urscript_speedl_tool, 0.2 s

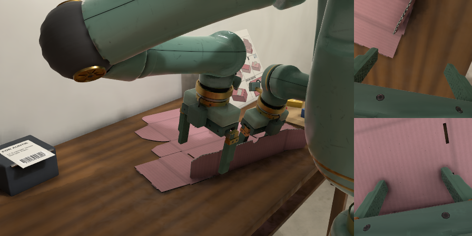R 200 445 887, -19 94 29, 84 0 55, 89. L 52 355 679, -12 99 13, 65 17 -74, 110. Base. Camera 463, 0 38 92, 100 0 0

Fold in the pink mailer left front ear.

speedl(in_tool([-0.020, -0.025, -0.008, 0.02, 0.00, -0.12]), a=5) # right
rq_move(47) # right
speedl(in_tool([0.000, 0.000, 0.000, 0.00, 0.00, 0.00]), a=5) # left
rq_move(0) # left
set_base([0.000, 0.000, 0.00])
